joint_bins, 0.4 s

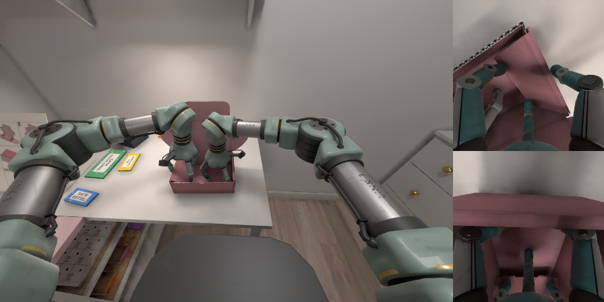R joints 90 2 -98 76 -118 98 69, 514 55 18, -1 1 -100, -91 42 1, 72, tips 0 -44 147, 38 22 147, -39 23 147. L joints 88 34 -88 100 -134 120 117, 503 186 57, -1 12 -99, -5 99 12, 84, tips 0 49 147, 44 -25 147, -43 -25 146. Torso joints 255. Base. Camera 108 4 518, 75 3 -67, 5 -100 0

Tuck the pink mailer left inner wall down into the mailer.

128 128 128 128 128 128 128 127 128 128 128 128 129 128 128 128 128 119 140 136 132 132 116 126 151 128 128 128 128 128 128 128 128 128 128 128 128 128
